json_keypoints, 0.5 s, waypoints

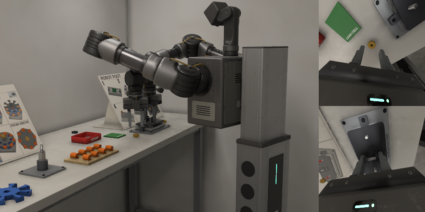R 499 45 57, 0 0 -100, -94 -33 0, 37. L 421 202 62, 0 0 -100, -57 -82 0, 43. Base. Camera -976 1394 430, 71 -68 -15, -69 -72 -1
{"right": {"points": [499.2, 45.0, 177.4, 525.7, 54.6, 57.3, 471.5, 35.7, 57.5]}, "left": {"points": [421.7, 202.7, 181.7, 403.6, 176.6, 61.8, 439.3, 228.4, 61.7]}, "base": [0.0, 0.0, 0.000]}

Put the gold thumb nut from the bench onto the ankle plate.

{"right": {"points": [498.2, 44.7, 185.9, 532.1, 57.1, 65.9, 463.8, 33.3, 65.9]}, "left": {"points": [421.7, 202.8, 181.6, 403.7, 176.7, 61.7, 439.3, 228.5, 61.6]}}
